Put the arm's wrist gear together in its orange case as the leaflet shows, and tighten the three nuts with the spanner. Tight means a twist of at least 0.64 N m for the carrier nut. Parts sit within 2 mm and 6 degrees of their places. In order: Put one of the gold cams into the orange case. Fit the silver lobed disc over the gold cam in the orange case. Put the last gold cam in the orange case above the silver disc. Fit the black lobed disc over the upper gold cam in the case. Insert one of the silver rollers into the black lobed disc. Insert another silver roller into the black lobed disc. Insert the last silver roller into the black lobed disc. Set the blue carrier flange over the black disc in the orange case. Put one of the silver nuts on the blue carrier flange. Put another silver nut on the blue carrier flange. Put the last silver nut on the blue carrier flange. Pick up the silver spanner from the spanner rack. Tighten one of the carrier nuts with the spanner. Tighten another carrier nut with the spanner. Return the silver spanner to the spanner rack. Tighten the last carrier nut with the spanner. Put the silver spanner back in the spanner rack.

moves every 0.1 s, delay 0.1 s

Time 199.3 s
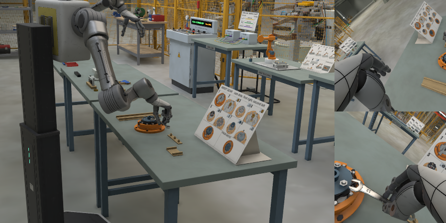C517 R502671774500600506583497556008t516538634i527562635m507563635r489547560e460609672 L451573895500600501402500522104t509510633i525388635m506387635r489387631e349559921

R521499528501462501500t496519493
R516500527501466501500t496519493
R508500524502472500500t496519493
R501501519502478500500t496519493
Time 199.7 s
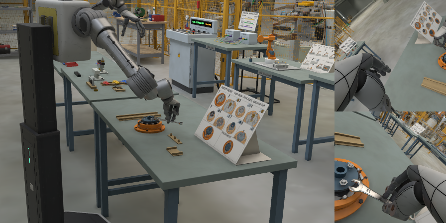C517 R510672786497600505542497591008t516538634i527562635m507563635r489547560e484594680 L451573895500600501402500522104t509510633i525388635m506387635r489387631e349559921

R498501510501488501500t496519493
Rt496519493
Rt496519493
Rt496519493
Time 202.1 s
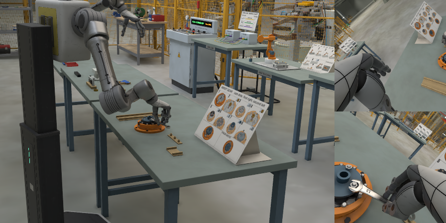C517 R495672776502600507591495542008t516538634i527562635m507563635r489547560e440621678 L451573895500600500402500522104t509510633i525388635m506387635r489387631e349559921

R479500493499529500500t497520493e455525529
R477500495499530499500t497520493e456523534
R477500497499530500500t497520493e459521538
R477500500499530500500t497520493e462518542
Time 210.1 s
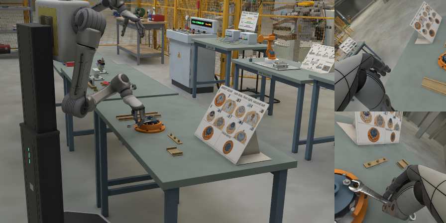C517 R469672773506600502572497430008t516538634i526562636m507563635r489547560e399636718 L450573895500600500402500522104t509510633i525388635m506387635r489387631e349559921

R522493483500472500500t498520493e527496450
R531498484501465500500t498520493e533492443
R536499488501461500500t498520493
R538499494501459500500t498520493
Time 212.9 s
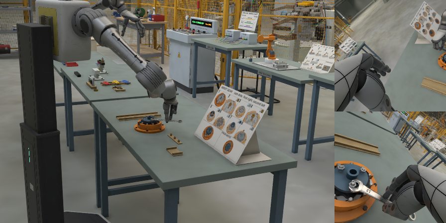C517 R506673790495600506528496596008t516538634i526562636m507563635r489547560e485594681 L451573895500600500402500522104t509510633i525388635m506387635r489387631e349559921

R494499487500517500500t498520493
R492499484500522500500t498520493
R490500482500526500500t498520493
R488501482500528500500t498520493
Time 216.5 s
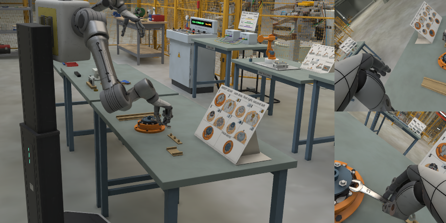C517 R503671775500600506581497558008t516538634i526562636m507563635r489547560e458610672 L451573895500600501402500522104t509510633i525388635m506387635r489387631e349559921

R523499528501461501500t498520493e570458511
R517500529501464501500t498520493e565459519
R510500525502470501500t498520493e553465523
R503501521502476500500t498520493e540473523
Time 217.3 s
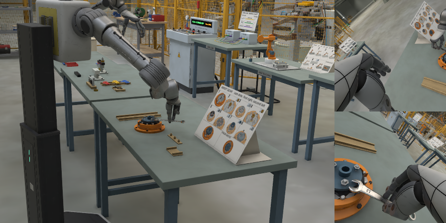C517 R510673790495600505528496596008t516538634i526562636m507563635r489547560e490590683 L451573895500600501402500522104t509510633i525388635m506387635r489387631e349559921

Rt498520493
Rt498520493e497506502
Rt498520493e489514500
Rt498520493e484520499
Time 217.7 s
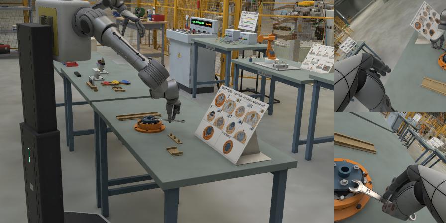C517 R510673790495600505528496596008t516538634i526562636m507563635r489547560e488593683 L451573895500600500402500522104t509510633i525388635m506387635r489387631e349559921

Rt498520493e482522500
Rt498520493e483521501
Rt498520493
Rt498520493
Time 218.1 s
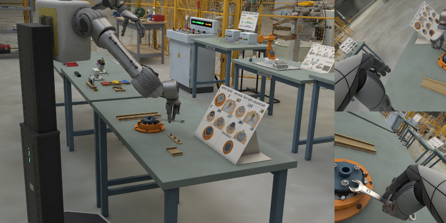C517 R510672790495600506528496596008t516538634i526562636m507563635r489547560e481600682 L450573895500600501402500522104t509510633i525388635m506387635r489387631e349559921

Rt498520493
Rt498520493
Rt498520493
R498499499t498520493
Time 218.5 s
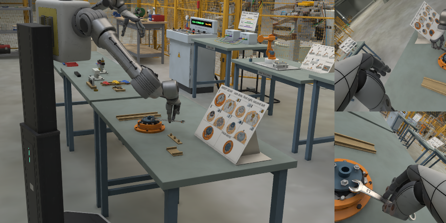C517 R510673790495600505528496596008t516538634i526562636m507563635r489547560e481600682 L451573895500600501402500522104t509510633i525388635m506387635r489387631e349559921

R496499498500501500500t498520493
R494500499t498520493
R492500499500501500500t498520493
R491499499t498520493
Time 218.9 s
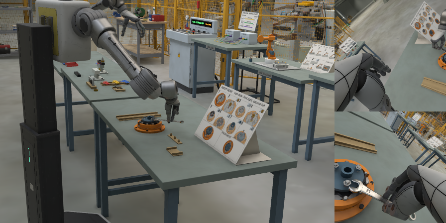C517 R508673790495600505529496596008t516538634i526562636m507563635r489547560e479601681 L451573895500600501402500522104t509510633i525388635m506387635r489387631e349559921

R492498499t498520493
R493499498500502500500t498520493
R494500494500508500500t498520493
R495500489500514500500t498520493
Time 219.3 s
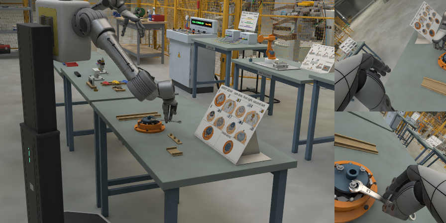C517 R505673789495600506534496594008t516538634i526562636m507563635r489547560e475604680 L451573895500600500402500522104t509510633i525388635m506387635r489387631e349559921

R494499486500519500500t498520493
R491499483500524500500t498520493
R488500482500527500500t498520493
R486500482500529499500t498520493
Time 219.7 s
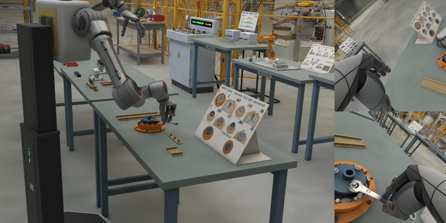C517 R502673782496600507563497577008t516538634i526562636m507563635r489547560e456615677 L451573895500600500402500522104t509510633i525388635m506387635r489387631e349559921

R484500483499530499500t498520493
R482499485499530499500t498520493
R481499488499529499500t498520493
R480501490500529500500t498520493
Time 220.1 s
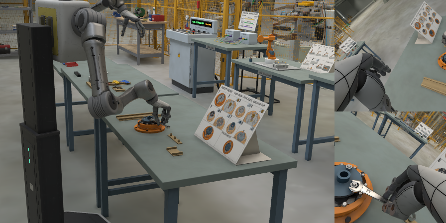C517 R495673775500600508590497543008t516538634i526562636m507563635r489547560e430626683 L450573895500600500402500522104t509510633i525388635m506387635r489387631e349559921

R479501491500530500500t498520493
R477500494499530500500t498520493
R477500497499529500500t498520493e460511537
R477500499499529500500t498520493e481507526
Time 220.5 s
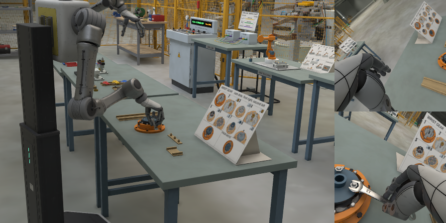C517 R486673773503600507600497500008t516538634i526562636m507563635r489547560e408633697 L450573895500600500402500522104t509510633i525388635m506387635r489387631e349559921

R478500501499529500500t498520493e498506520
R479500503499529500500t498520493e507507521
R478500506499530500500t498520493e505508528
R479500508500529500500t498520493e493508538
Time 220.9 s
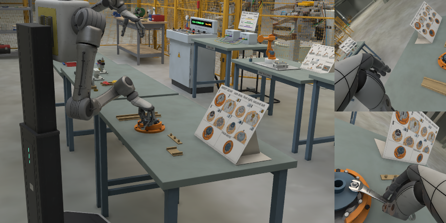C517 R477673774506600505591496458008t516538634i526562636m507563635r489547560e408635706 L451573895500600501402500522104t509510633i525388635m506387635r489387631e349559921

R481500509500527501500t498520493e484506544
R484499510499524501500t498520493e484504544
R488499509499519501500t498520493e491502536
R491500505500513500500t498520493e499501520
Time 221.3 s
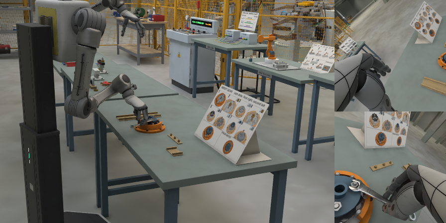C517 R470673778507600502570497429008t516538634i526562636m507563635r489547560e401637722 L450573895500600500402500522104t509510633i525388635m506387635r489387631e349559921

R495500497500505500500t498520493e502500503
R496499491t498520493
R495498488500498501500t498520493
R497497487500495500500t498520493
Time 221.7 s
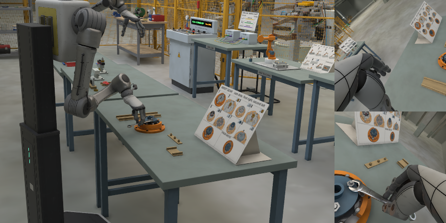C517 R468673775507600502567497426008t516538634i526562636m507563635r489547560e400636721 L451573895500600500402500522104t509510633i525388635m506387635r489387631e349559921

R506494484500486500500t498520493
R518492482500476500500t498520493e522496455
R528495482500467500500t498520493e535492442
R534499486501462500500t498520493e545486437
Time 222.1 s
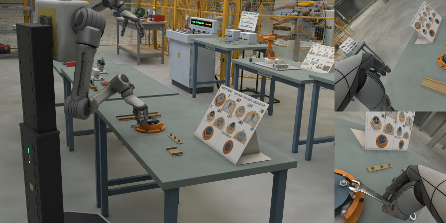C517 R475671769506600503588496452008t516538634i526562636m507563635r489547560e408634703 L450573895500600500402500522104t509510633i525388635m506387635r489387631e349559921

R537500491501460500500t498520493e552480439
R538498497501459500500t498520493e558474446
R538498504501459500500t498520493e563468453
R537497510501459499500t498520493e568464462
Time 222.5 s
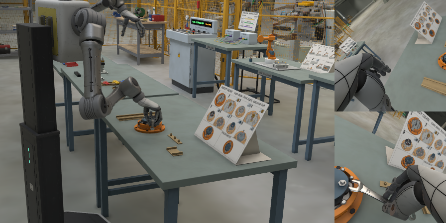C517 R491671768502600506599497511008t516538634i526562636m507563635r489547560e433624680 L450573895500600501402500522104t509510633i525388635m506387635r489387631e349559921

R536498514501459500500t498520493e570461472
R533499519502459500500t498520493e571459484
R528498524502460500500t498520493e572457496
R524497527501461500500t498520493
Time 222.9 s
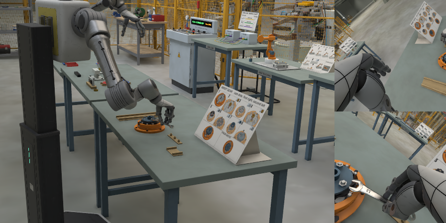C517 R504671777499600506575497566008t516538634i526562636m507563635r489547560e463607672 L451573895500600501402500522104t509510633i525388635m506387635r489387631e349559921

R519499529501463501500t498520493
R513501528502467501500t498520493
R506502523502473501500t498520493
R501501516501481500500t498520493
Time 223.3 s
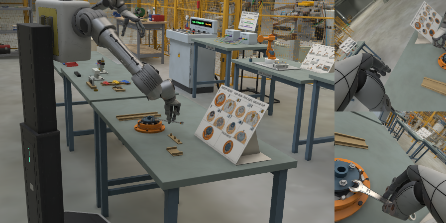C517 R510673788495600505535497593008t516538634i526562636m507563635r489547560e487593681 L451573895500600501402500522104t509510633i525388635m506387635r489387631e349559921

R499499507501491500500t498520493
Rt498520493
Rt498520493
R500499500500500500500t498520493
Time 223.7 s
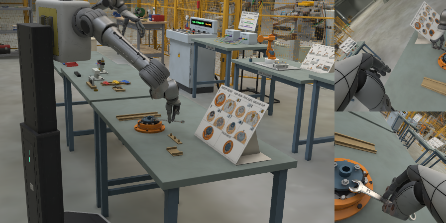C517 R510673790495600506528496596008t516538634i526562636m507563635r489547560e490590683 L450573895500600501402500522104t509510633i525388635m506387635r489387631e349559921

R500499501t498520493
Rt498520493
Rt498520493
Rt498520493e493509500
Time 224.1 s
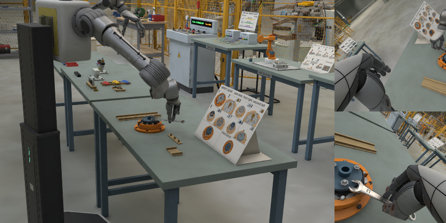C517 R510673790495600505528496596008t516538634i526562636m507563635r489547560e490590683 L451573895500600500402500522104t509510633i525388635m506387635r489387631e349559921

Rt498520493e485518499
Rt498520493e482522499
Rt498520493e481523500
Rt498520493
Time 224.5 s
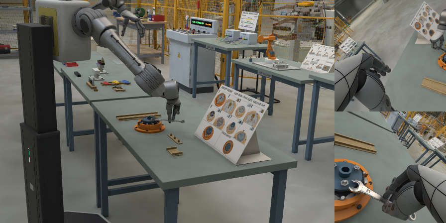C517 R510673790495600506528496596008t516538634i526562636m507563635r489547560e483598682 L450573895500600501402500522104t509510633i525388635m506387635r489387631e349559921

Rt498520493e495507502
Rt498520493
Rt498520493
Rt498520493
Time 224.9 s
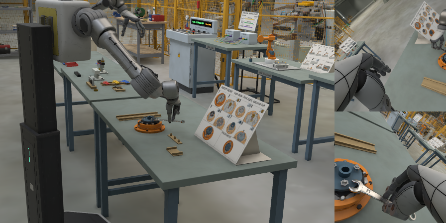C517 R510673790495600505528496596008t516538634i526562636m507563635r489547560e481600682 L451573895500600501402500522104t509510633i525388635m506387635r489387631e349559921

Rt498520493
R497499499t498520493
R495500498500500501500t498520493
R493500498t498520493
R491499499t498520493
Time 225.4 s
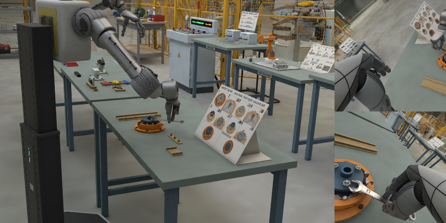C517 R508673790494600505528497596008t516538634i526562636m507563635r489547560e480600682 L451573895500600501402500522104t509510633i525388635m506387635r489387631e349559921

R491499500t498520493
R493499500t498520493
R494499496500505500500t498520493
R495499491500512500500t498520493
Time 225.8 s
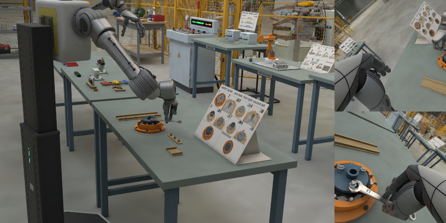C517 R506673789494600505531497595008t516538634i526562636m507563635r489547560e477602681 L451573895500600500402500522104t509510633i525388635m506387635r489387631e349559921

R494499486500518500500t498520493
R492499484500522500500t498520493
R490500482500526499500t498520493
R488500482500528499500t498520493
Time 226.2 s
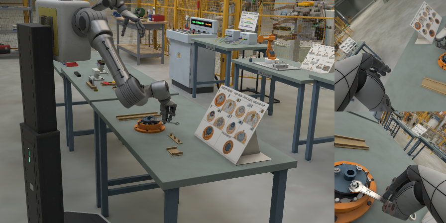C517 R503673783496600507559496581008t516538634i526562636m507563635r489547560e459613677 L451573895500600500402500522104t509510633i525388635m506387635r489387631e349559921

R485500482500529499500t498520493
R483500484500530499500t498520493
R482501486499530500500t498520493
R480500488499530500500t498520493
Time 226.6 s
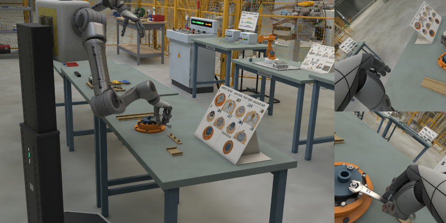C517 R496673776500600509590497543008t516538634i526562636m507563635r489547560e433625682 L450573895500600500402500522104t509510633i525388635m506387635r489387631e349559921

R479500490499529499500t498520493
R478500492499529499500t498520493e449516534
R477500495499530500500t498520493e453513538
R477500497499530500500t498520493e463510537
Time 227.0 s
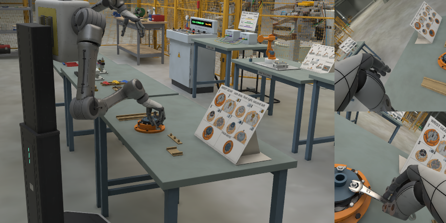C517 R488673773503600508600496506008t516538634i526562636m507563635r489547560e410632695 L450573895500600500402500522104t509510633i525388635m506387635r489387631e349559921

R478500500499529500500t498520493e483507528
R477501502499529500500t498520493e500507521
R478501504500529500500t498520493e508507521
R479500507500529500500t498520493e505508529
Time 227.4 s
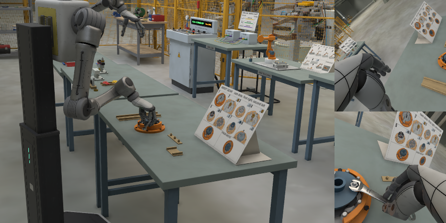C517 R478673773506600506593496464008t516538634i526562636m507563635r489547560e406635705 L450573895500600500402500522104t509510633i525388635m506387635r489387631e349559921

R481499509500528501500t498520493e494507539
R483499510499525501500t498520493
R486499509499521501500t498520493
R489499507499516500500t498520493e496502528
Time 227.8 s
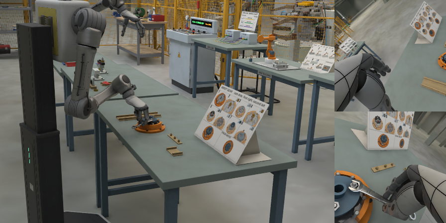C517 R471673777508600503573496432008t516538634i526562636m507563635r489547560e401637720 L450573895500600500402500522104t509510633i525388635m506387635r489387631e349559921

R493500501500508500500t498520493e503501509
R497500493500501500500t498520493
R496500488t498520493
R495498487500498501500t498520493
